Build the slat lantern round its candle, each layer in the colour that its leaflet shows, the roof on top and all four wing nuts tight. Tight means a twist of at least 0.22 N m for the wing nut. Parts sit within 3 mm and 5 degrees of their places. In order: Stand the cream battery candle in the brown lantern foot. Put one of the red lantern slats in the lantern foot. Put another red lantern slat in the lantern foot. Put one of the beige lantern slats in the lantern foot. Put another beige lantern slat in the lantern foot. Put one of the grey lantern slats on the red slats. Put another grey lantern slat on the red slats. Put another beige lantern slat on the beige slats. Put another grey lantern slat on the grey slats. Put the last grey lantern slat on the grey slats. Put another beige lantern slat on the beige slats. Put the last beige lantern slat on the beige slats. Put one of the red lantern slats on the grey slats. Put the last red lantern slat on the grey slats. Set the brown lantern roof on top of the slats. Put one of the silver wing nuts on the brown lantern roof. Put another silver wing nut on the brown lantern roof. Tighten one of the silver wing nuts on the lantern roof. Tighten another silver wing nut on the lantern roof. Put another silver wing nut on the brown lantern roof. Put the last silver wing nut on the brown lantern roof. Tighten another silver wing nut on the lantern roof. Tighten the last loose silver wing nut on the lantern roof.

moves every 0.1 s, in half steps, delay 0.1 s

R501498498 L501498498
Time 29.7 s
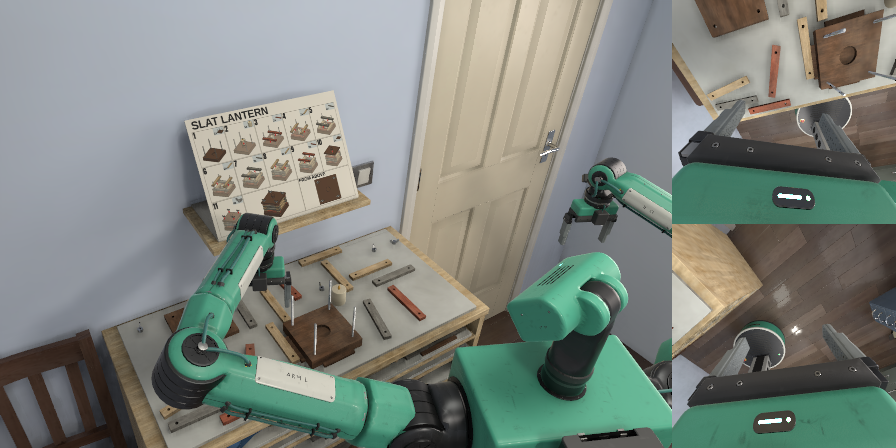C536 R680725550500600500599500513110e735688476 L464727481500600500599500513110e449671388

B503502505
B509507516
B517515531
B524522545
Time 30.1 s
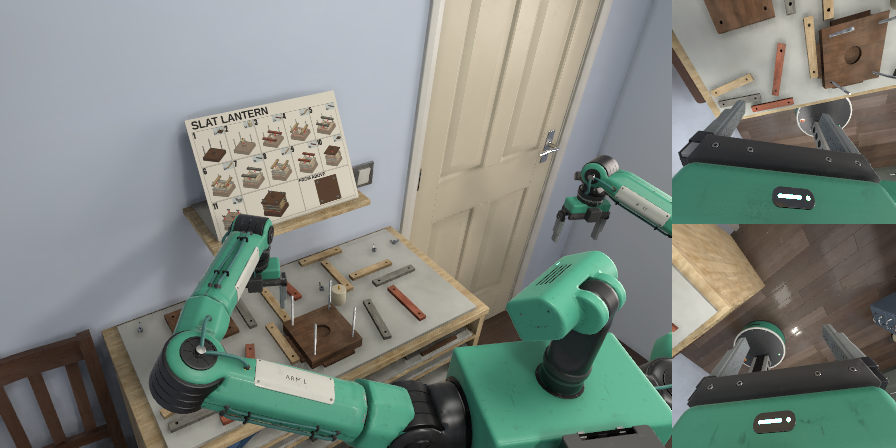C536 R674725554499600500599501516110e732688481 L459726478500600500599500516110e447671387

B530527556
B534531564
B536533568
B536532568
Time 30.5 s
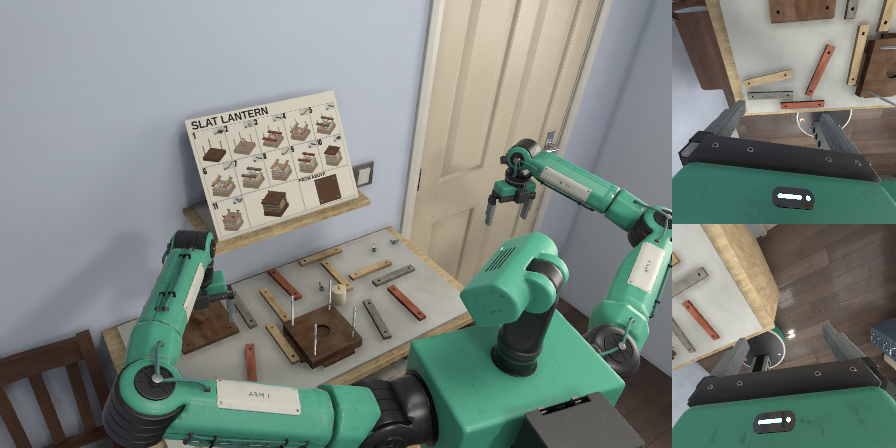C536 R626725576500600500594500534110e701688511 L429727462500600500594500534110e436671372

B533530563
B529526555
B523521544
B516514530
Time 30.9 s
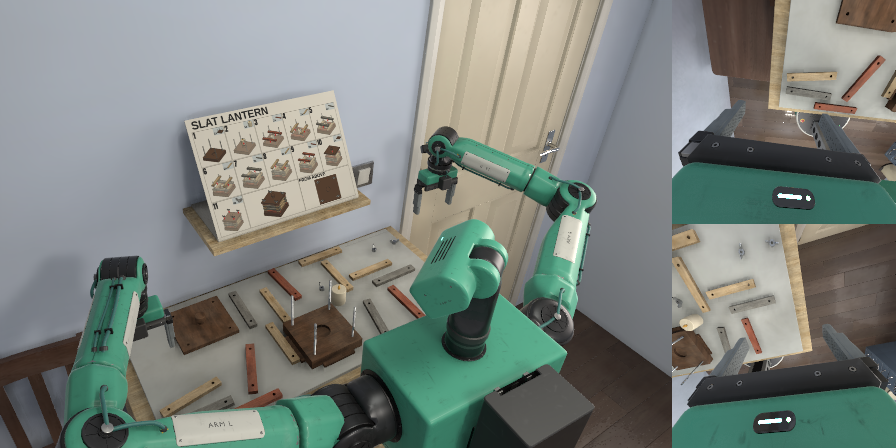C536 R576725588501600500587500550110e660688539 L403728441500600500587500550110e426671351

B508506514
hold
hold
hold
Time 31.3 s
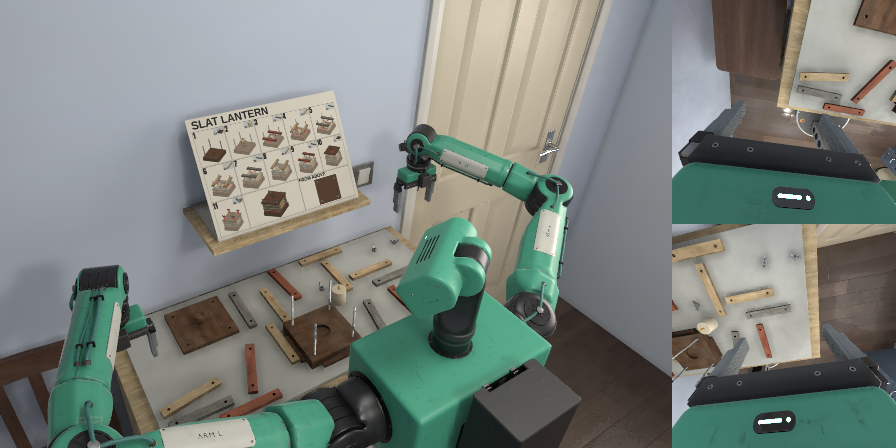C536 R567725589500600500585500553110e648688546 L399727436500600500585500553110e424671345

hold
hold
hold
hold
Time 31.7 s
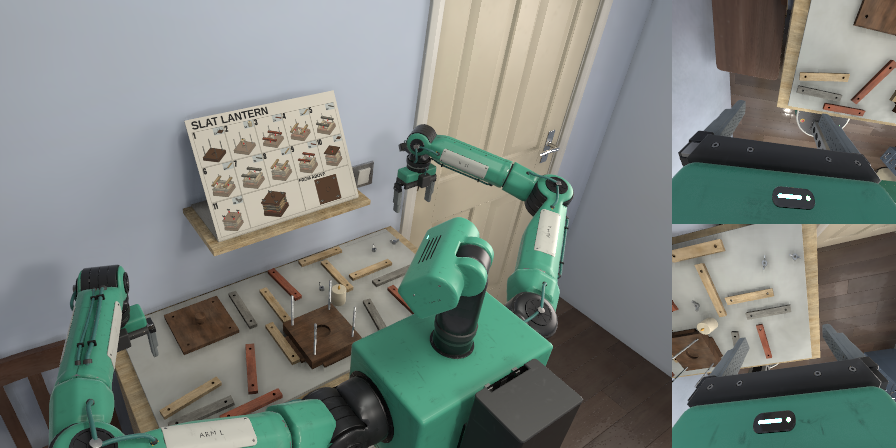C536 R566725590500600500585500553110e647688546 L399728436500600500584500553110e424671346

hold
hold
L501500496
L501500494502500500500
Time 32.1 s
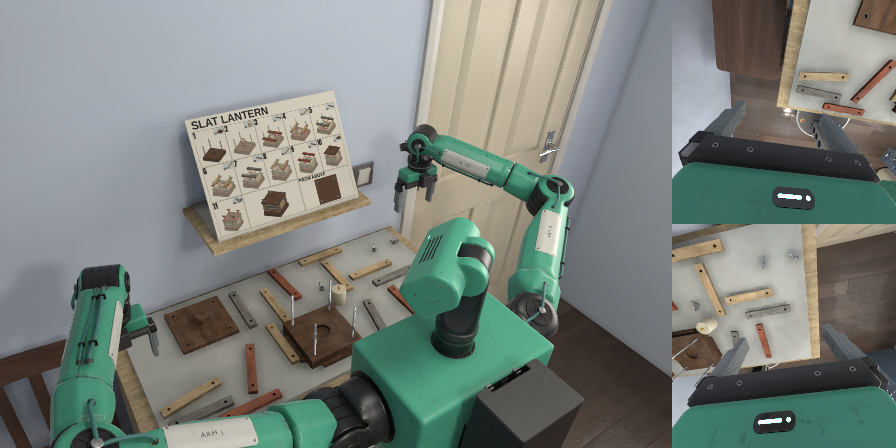C536 R567725590500600500585500553110e647688546 L399727436500600500585500553110e424671346

L502500489503498497500
R501498498 L503500487e502508489
L503500485503498497500e504506489
L504502483505498495500e503514485
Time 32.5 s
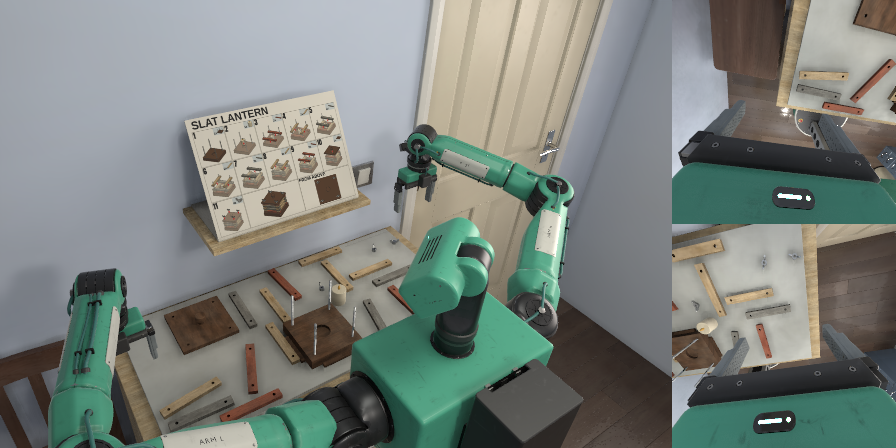C536 R567725589500600500585500553110e647688546 L399728434502600502584498554110e424674343

L504504483505498495500
L504506483505498495500
L506508482504498493500
L508512482504498493500
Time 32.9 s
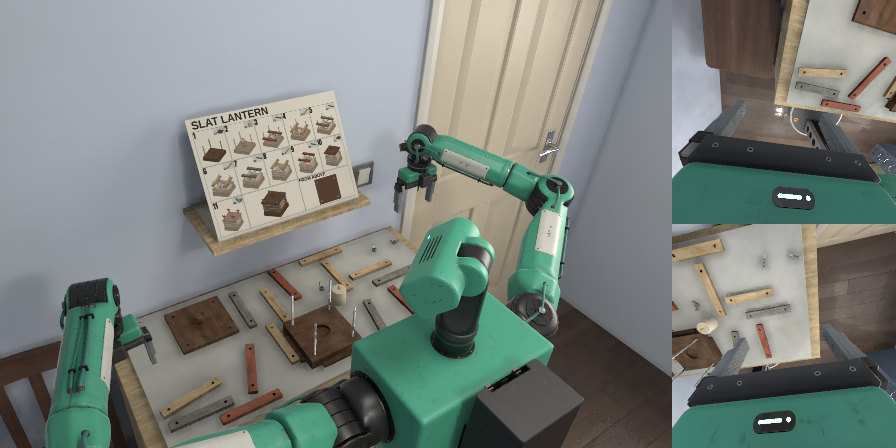C536 R567725590500600500585500553110e647688546 L400729430506600506583491555110e425679339

L510514483504500493500e496542482
L512516489506502492500e492550485
L513518493506502492500e491552490
L516518498504504493500e488556495
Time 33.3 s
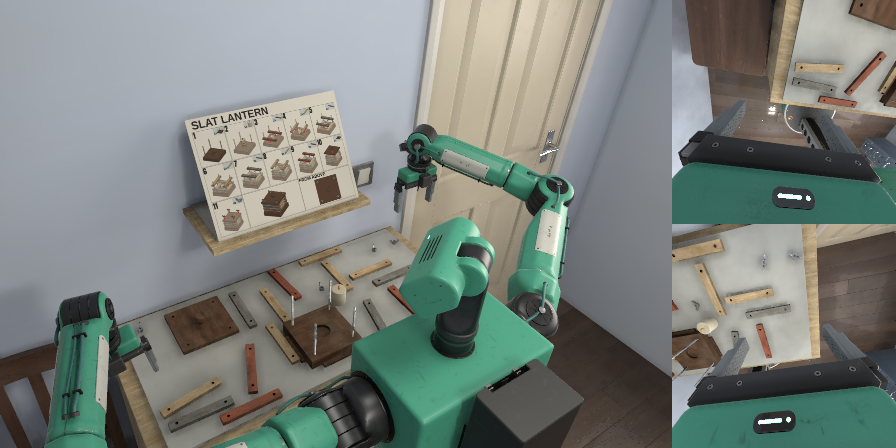C536 R567725590500600500585500553110e647688546 L401733428512599511582484555110e424687334

L519518504504506493500e484558504
L523518509504506493500e482560510
L527516516504508493500e479558517
L528514522504512493500e476558522
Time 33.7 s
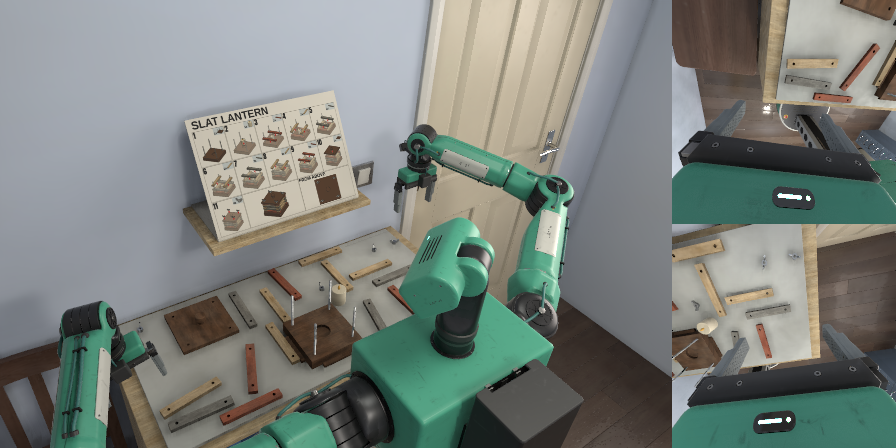C536 R567725590500600500585500553110e647688546 L405737430518597514583477550110e422699334

L529512526503514495500e476554528
L530506532503514497500
L531502536503514497500
Re496502501 L532498538502516500500e474538547
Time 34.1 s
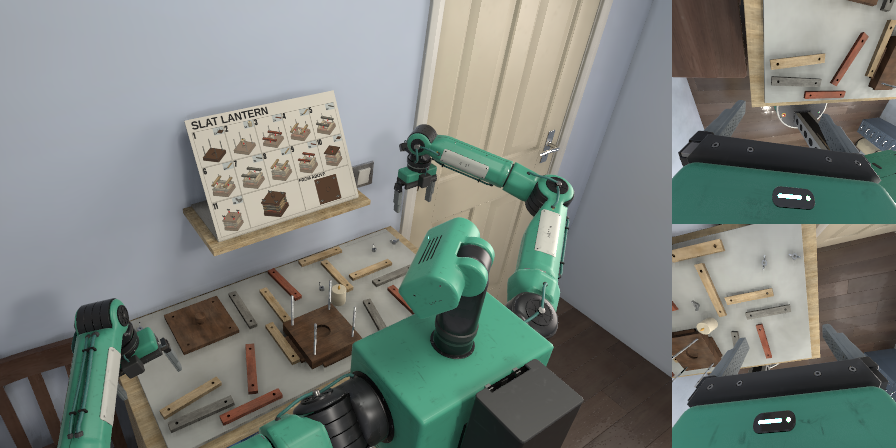C536 R566725590500600500585500553110e647688546 L412740436523596514587473541110e418709339

L532496538500518502500e473528552
L536490541499520504500e470520556
L534488539499518506500e475512557
L531484536499518506500e477504559
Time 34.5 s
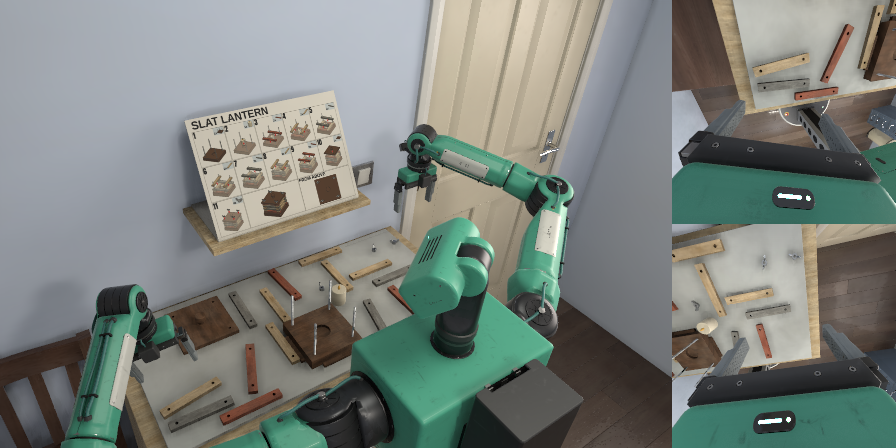C536 R566725590500600500585500553110e647688546 L418739445523597511592475529110e412715350

L529482534498518509500e478498555
L528482530498516511500e482492554
Re496498501 L527480528496514511500e483488551
L524478525496514511500e485484551
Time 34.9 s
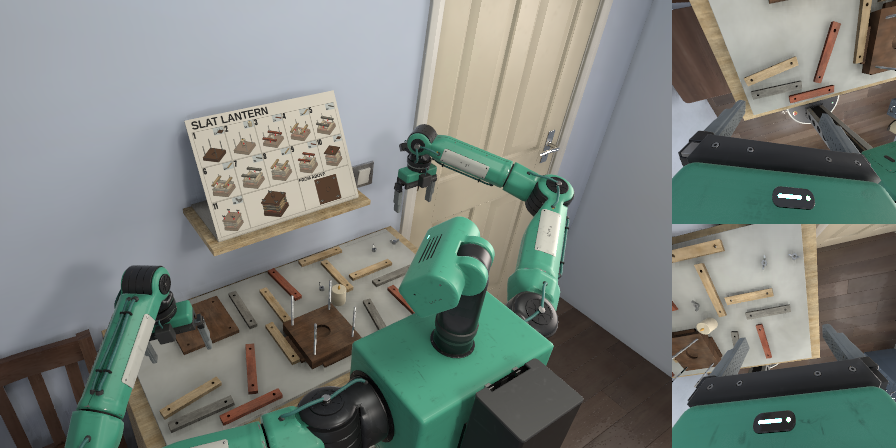C536 R567725590500600500585500553110e647688546 L424735452517598507597482517110e408715361

Re494498501 L520478522496512511500e488482546
L519480518496510511500e491482541
Re496500501 L516480517498510511500e492480537
L515480513498510511500e496476534
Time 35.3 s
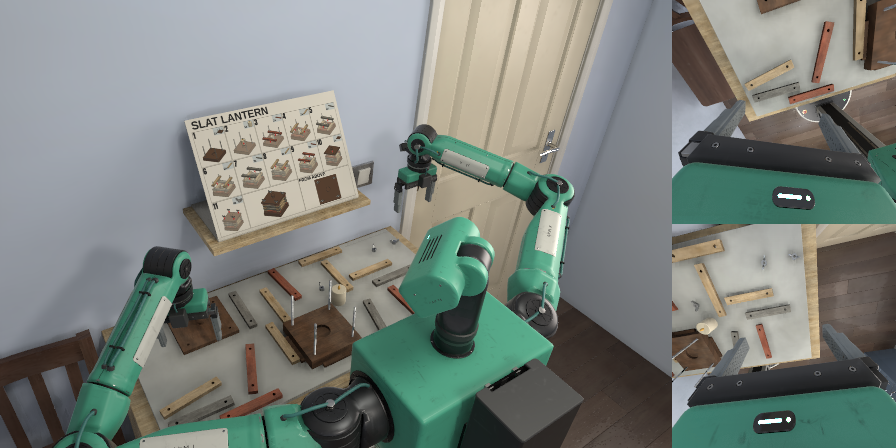C536 R567725590500600500585500553110e647687546 L428731458509600503599491508110e406711371

L513482509498508511500e496480528
L510484508498506509500e497482523
L508488506498504507500
L507492502499502504500
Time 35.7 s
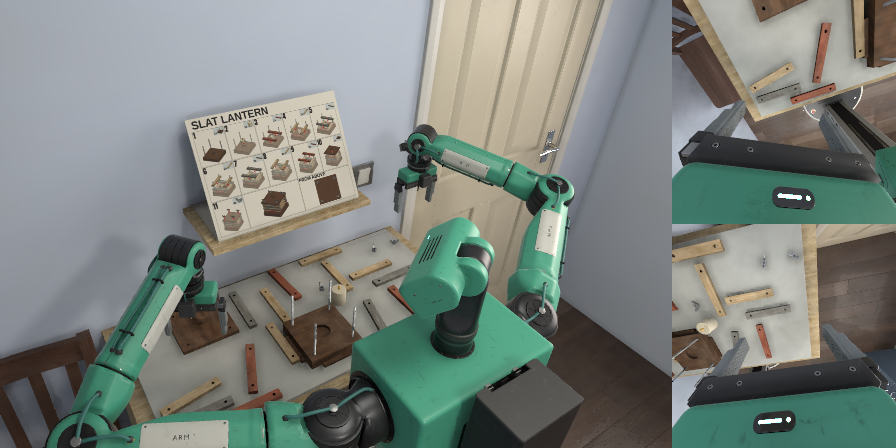C536 R567725590500600500585500553110e647687546 L431727460502600500600498503110e405706376

L504494501
hold
hold
hold
hold
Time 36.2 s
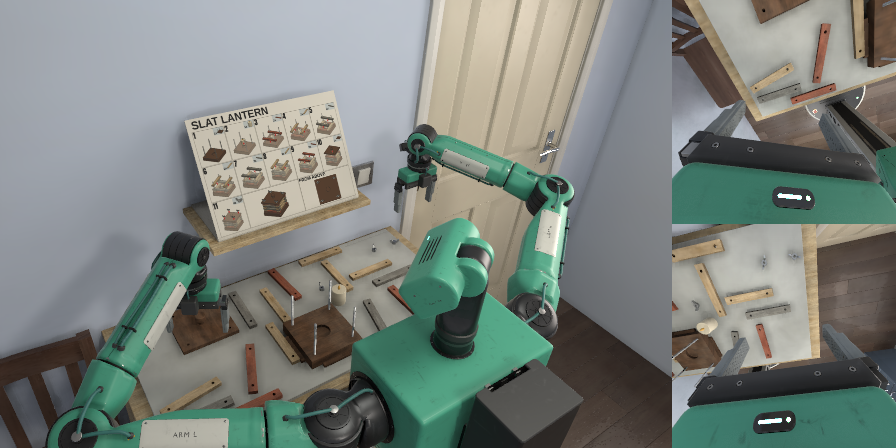C536 R567725590500600500585500553110e647687546 L431726461501600500600499502110e405705378

L501498498
L503496495
hold
L501498498
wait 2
R501502498 L501502498
R501514498e495518503 L501514498e499510504
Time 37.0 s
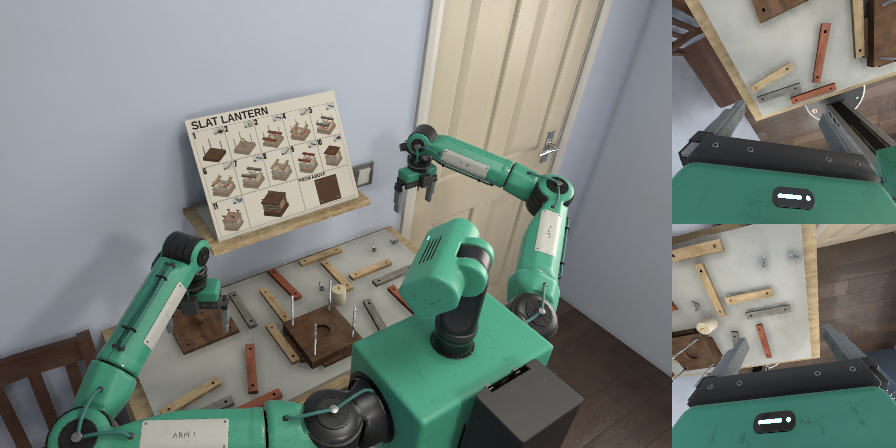C536 R567725590500600500585500553110e647687546 L431726460501600500600499502110e405705378

R501530498e495534503 L501530498e499528504
R502542500e495544503 L502542500e499540504
R500550500e497546503 L500550500e499546502
R501544498e497542503 L501546498e499542502
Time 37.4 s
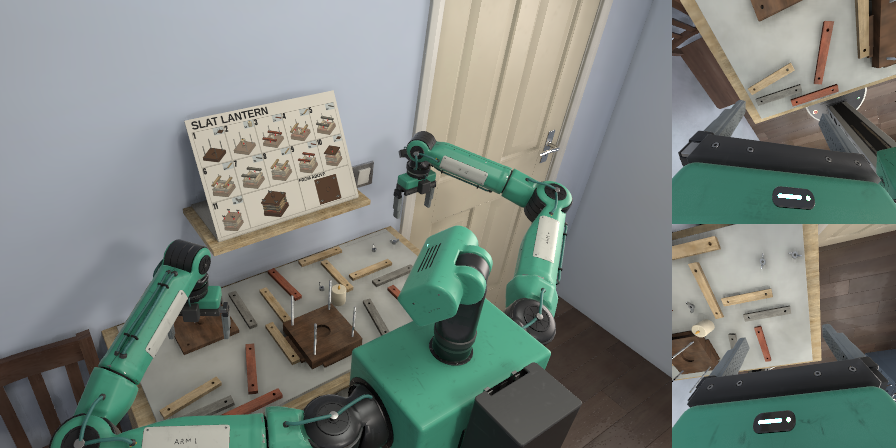C536 R567732590500600500585500553110e647694546 L431733460501600500600499502110e405711377

R501534498e496536501 L501534498e499536504
R501532498e494536501 L501532498500500502500e499536506
R501536498e494540501 L501536498e499538506
R500542498e494544501 L501542498e499542504
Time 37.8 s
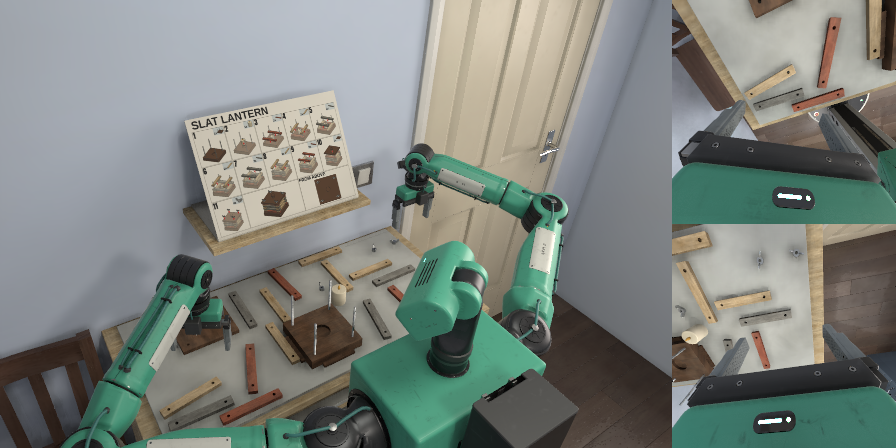C536 R567741590500600500585500553110e648703546 L431742460500600500600500502110e405720377

R500538498e494542501 L501538498e499544504
R501526498e494536501 L501526498e500538508
L502510500
hold
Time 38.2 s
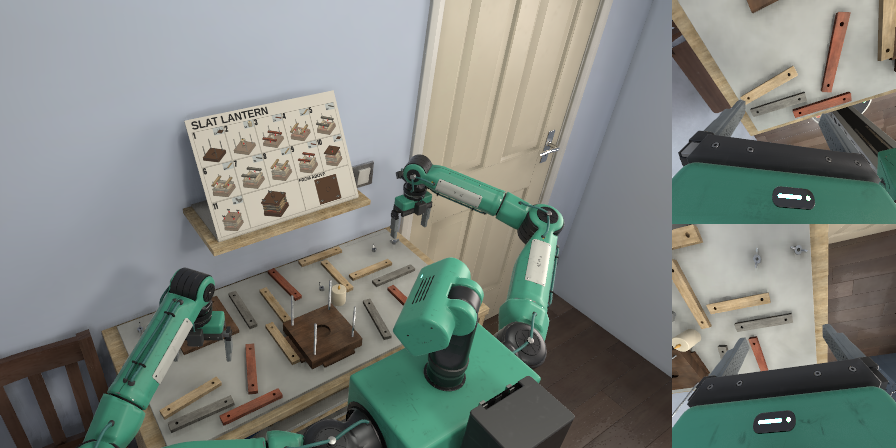C536 R567749590500600500585500553110e647712546 L431750460500600500600500502110e405729378

R501498498 L501498498
hold
hold
hold
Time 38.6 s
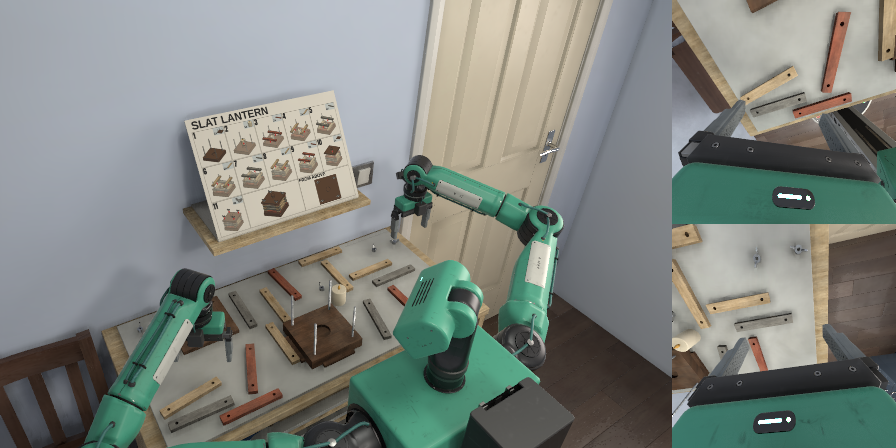C536 R567749589500600500585500553110e647712546 L431750460500600500600500502110e405729378

Re492518508
Re493536512
Re493542512
Re487540513
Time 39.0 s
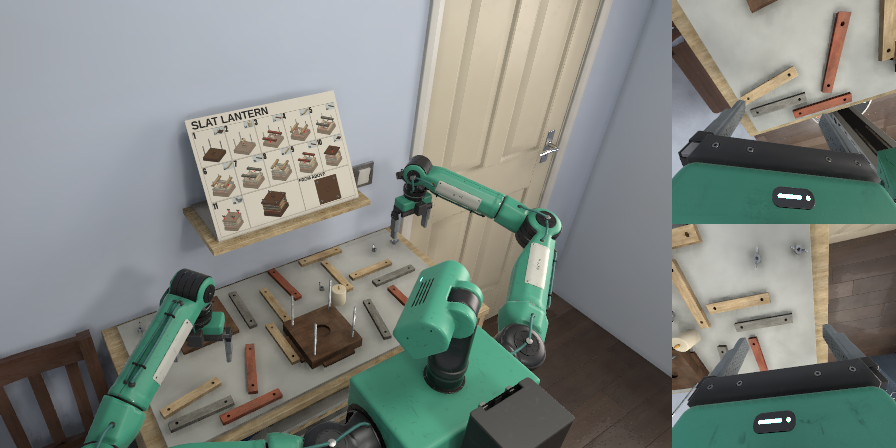C536 R567749589500600500585500553110e647716547 L431750460500600500600500502110e405729378

Re485544514
Re486542511
Re486538510
Re487528507
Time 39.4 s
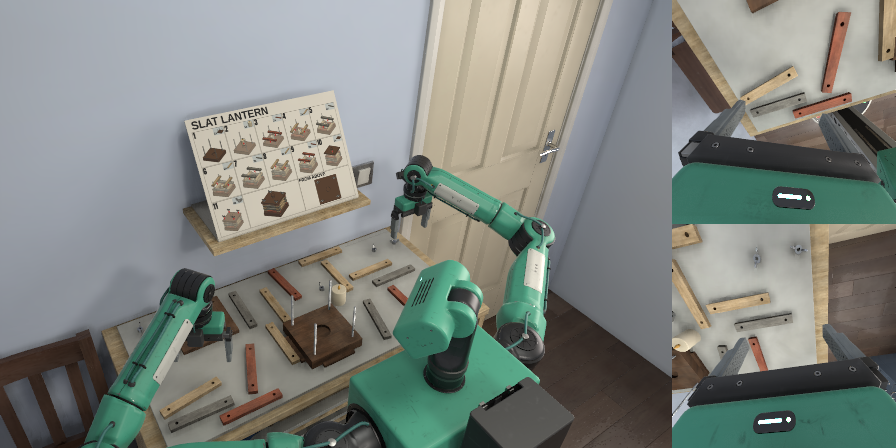C536 R567749590500600500585500553110e645725550 L431750460500600500600500502110e405729378

hold
hold
L504500499
L512504507500502500500
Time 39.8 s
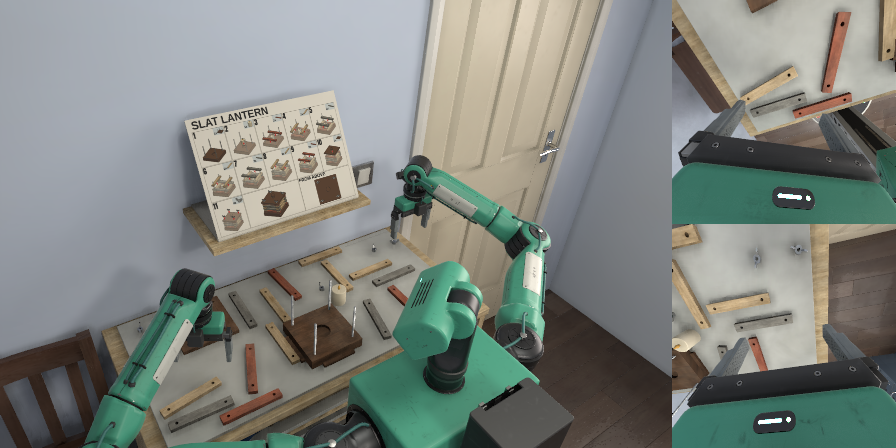C536 R567749590500600500585500553110e644728550 L431750460500600500600500502110e405730378

L524508521
L547510542500504500500e495492557
Re495502503 L571512557500506498497e499472574
L589514563500508498500e502470588
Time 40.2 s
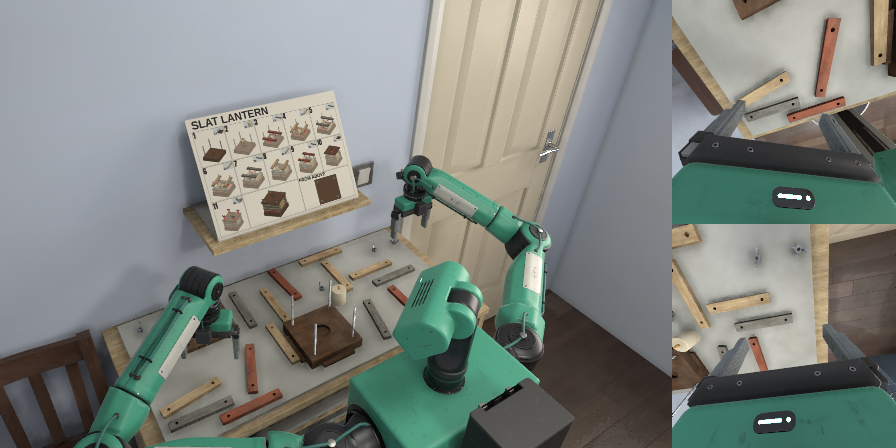C536 R567749589500600500585500553110e644728550 L435752464500600500600500501110e404729385

L598514565500508500484e509480607
L601518570502506500500
L600522575502506500486
L598522575500506500500
